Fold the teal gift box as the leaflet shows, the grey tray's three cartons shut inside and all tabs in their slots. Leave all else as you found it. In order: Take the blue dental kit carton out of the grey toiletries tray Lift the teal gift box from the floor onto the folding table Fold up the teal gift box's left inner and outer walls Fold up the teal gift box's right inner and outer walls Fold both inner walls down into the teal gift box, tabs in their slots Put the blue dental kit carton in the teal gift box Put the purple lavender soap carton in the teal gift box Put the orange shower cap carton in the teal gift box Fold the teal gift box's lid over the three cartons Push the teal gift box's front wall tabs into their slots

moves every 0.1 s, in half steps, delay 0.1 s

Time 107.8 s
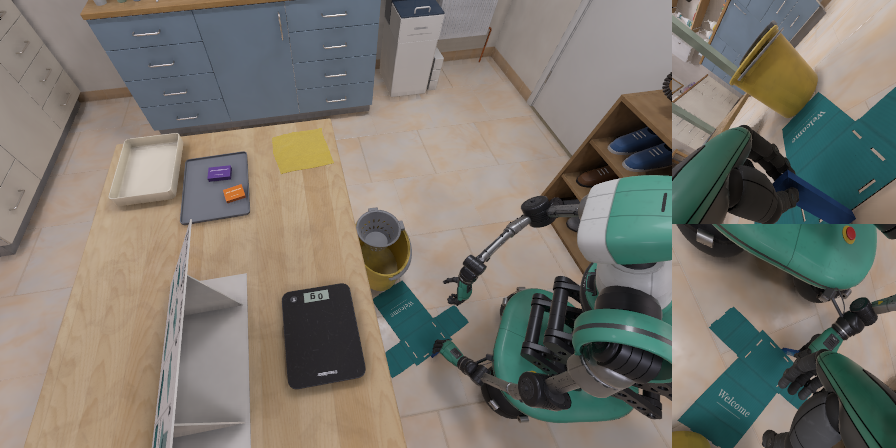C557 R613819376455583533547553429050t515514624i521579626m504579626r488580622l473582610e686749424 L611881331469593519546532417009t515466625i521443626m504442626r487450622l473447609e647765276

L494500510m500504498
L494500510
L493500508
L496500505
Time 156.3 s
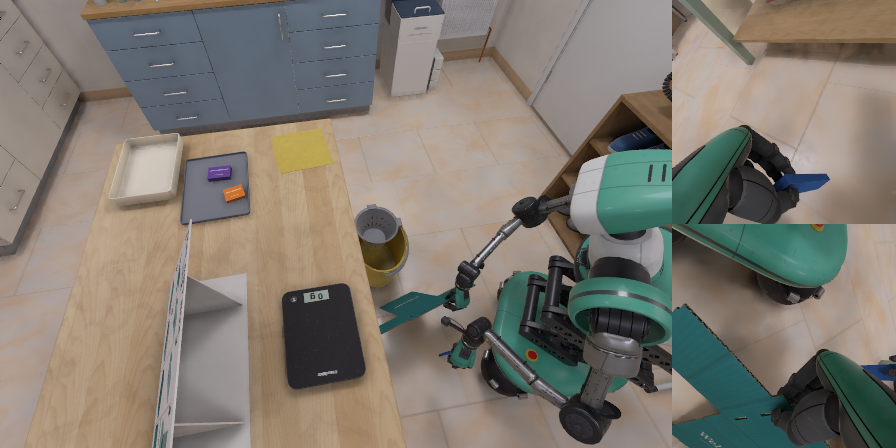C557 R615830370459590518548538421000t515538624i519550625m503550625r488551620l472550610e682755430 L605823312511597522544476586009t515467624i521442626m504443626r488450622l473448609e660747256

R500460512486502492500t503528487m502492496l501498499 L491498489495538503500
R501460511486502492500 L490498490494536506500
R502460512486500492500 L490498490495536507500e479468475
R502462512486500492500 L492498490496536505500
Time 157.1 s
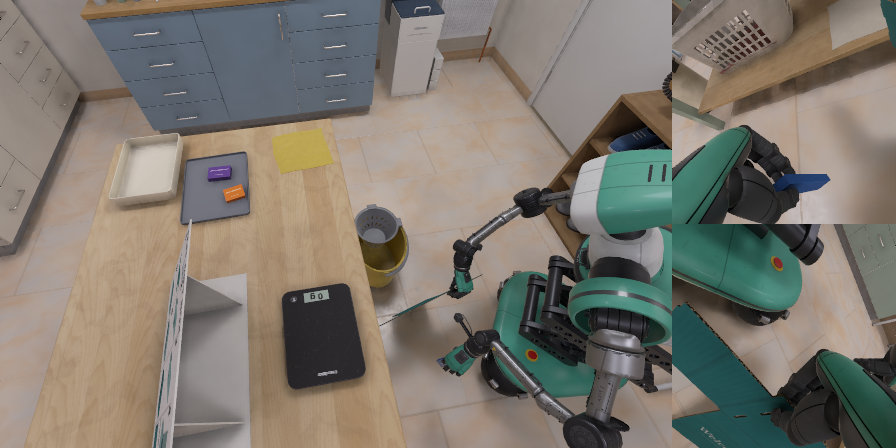C557 R616814374471596499551515415000t515538624i520550625m504550625r488551620l472548609e684752438 L601823307512599508584485552009t515467624i521442626m504443626r488450622l473448609e653735247

R505472504491500496500l499500500 L490498499498538505500
R507472505493500495500 L491498500498536505500
R507472505493500495500 L491498500498536505500
R506472506493500495500 L491498500499536507500
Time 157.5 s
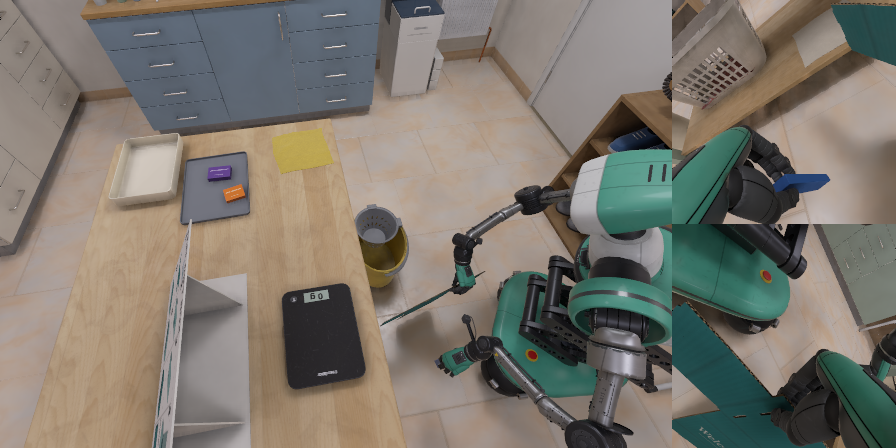C557 R617808375475596493551507415000t515538624i520550625m504550625r488551620l471548609e685751441 L599823307510599503596490527009t515467624i521442626m504443626r488450622l473448609e649729244

R507474505493500495500t502528487l502499500 L490498499499536507500
R506476506493500495500 L491500500500538504500e475466491
R506478506494500497500 L492500502500538504500e476468493
R506482506 L491498505501536506500e481472494
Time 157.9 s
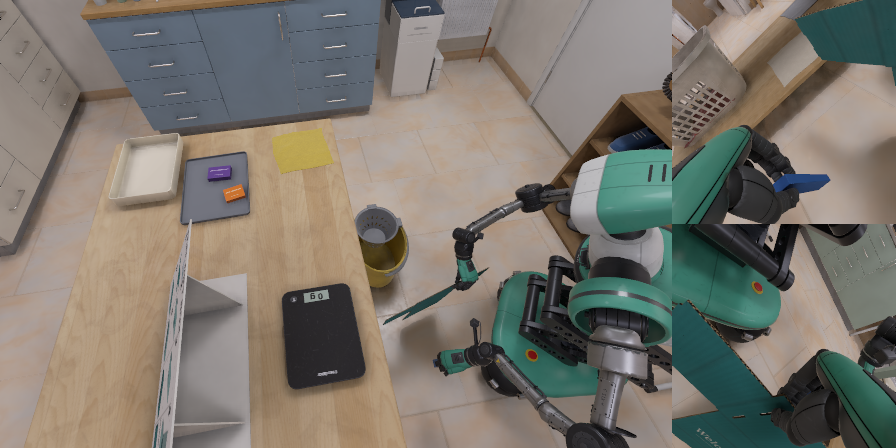C557 R619803376478597487551501414000t515538624i520550625m504550625r488551620l472548609e686751442 L597823307506600500600494499009t515467624i521442626m504443626r488450622l473448609e645722242

R507484505 L495498507501536506500
R506486503i499481490l499500500 L493498508500536504500
R505488504 L493500508502536504500
R504490503 L493500508502532504500
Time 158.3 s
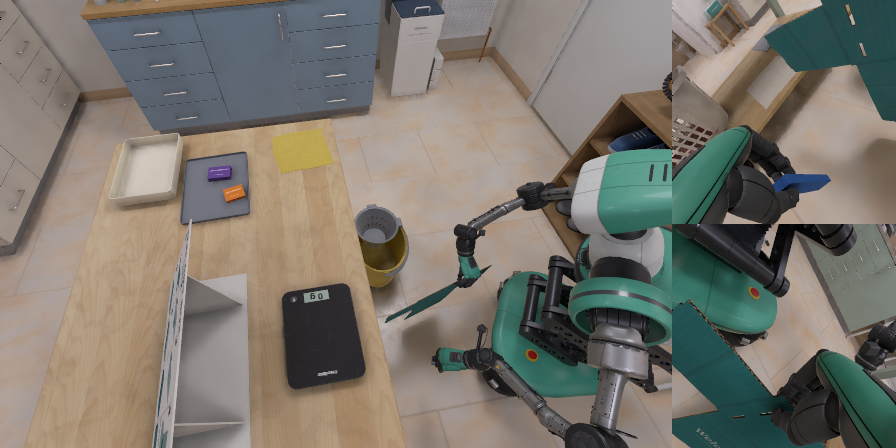C557 R620800378478597487551500414000t515538624i522549625m504550625r488551620l471548609e687750444 L595823309502600499595498469009t515467624i521442626m504443626r488450622l473448609e642718241

R504490503i498483492 L495498507502528504500
Rl502500499 L496498505501518502500
hold
Ri499481490l501500500
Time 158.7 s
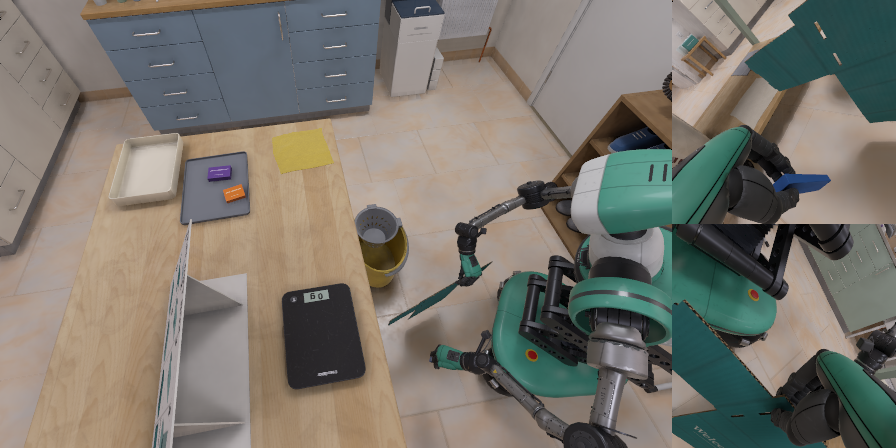C557 R621798378478597487552500414000t515538624i520550625m504550626r488551620l472548609e688750444 L594823310500600500590500456009t515467624i521442626m504443626r488450622l473448609e640716241

R502498499
hold
hold
R500496500t503528487i498482491r500498499 L500496500
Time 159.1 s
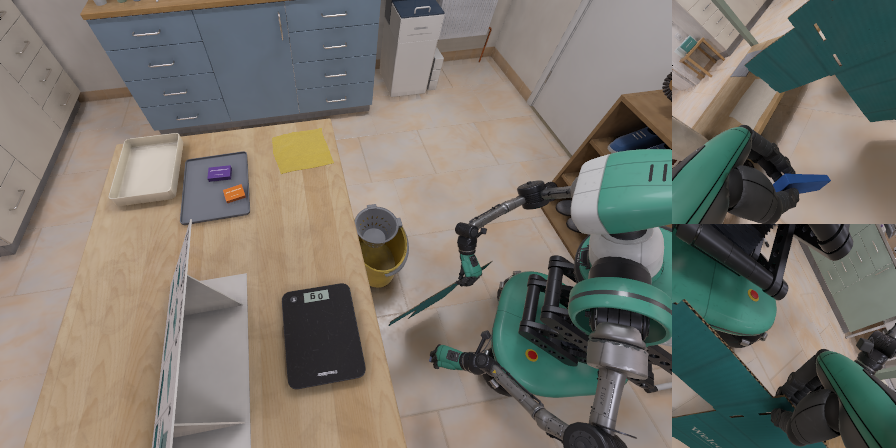C557 R621798378478597487552500414000t515538624i521550625m504550626r488552620l472548609e688750445 L594823310500600500590500456009t515467624i521442626m504443626r488450622l473448609e640716241

R500488500e502490499 L500488500501500502500e508494498
R501478502e504478495 L497480499e517490498
R500470500e507466492 L498472501e521486497
R500468500501500502500e507458487 L500466500e524482498
